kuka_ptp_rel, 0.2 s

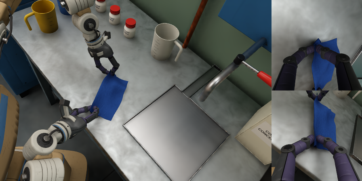R joints 56 -8 -88 100 -18 -57 135, 308 233 826, 41 76 -50, 90 -24 37, 0, tips 0 -11 147, 0 5 148. L joints -19 108 15 133 -54 -7 -54, 353 398 828, 37 -10 -93, 90 -22 38, 0, tips 0 4 145, 0 -10 146. Torso joints 378. Camera 402 -98 1490, 7 54 -84, 99 5 12

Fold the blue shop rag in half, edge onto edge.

R: PTP_REL {A1 0.09, A2 0.09, A3 -0.26, A4 0.06, A5 0.78, A6 0.01, A7 -0.11}
L: PTP_REL {A1 0.29, A2 0.44, A3 0.21, A4 0.66, A5 -0.16, A6 -0.69, A7 0.41}
